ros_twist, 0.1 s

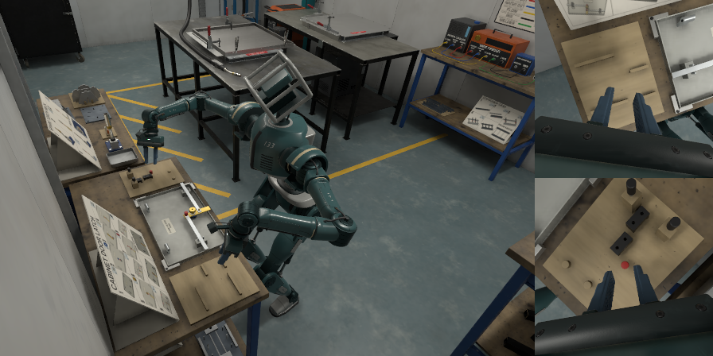R 477 -382 68, 24 32 -92, 79 -61 0, 30. L 480 337 138, 32 -21 -92, -53 -85 0, 30. Base. Camera 813 1014 1055, -46 -64 -62, -83 55 5

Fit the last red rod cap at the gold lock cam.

right_twist: {linear: {x: 0.007, y: 0.010, z: -0.031}, angular: {x: 0.00, y: 0.00, z: 0.00}}
right_gripper: {position: 0.030}
left_twist: {linear: {x: 0.000, y: 0.000, z: 0.000}, angular: {x: 0.00, y: 0.00, z: 0.00}}
left_gripper: {position: 0.030}
cmd_vel: {linear: {x: 0.000, y: 0.000}, angular: {z: 0.00}}
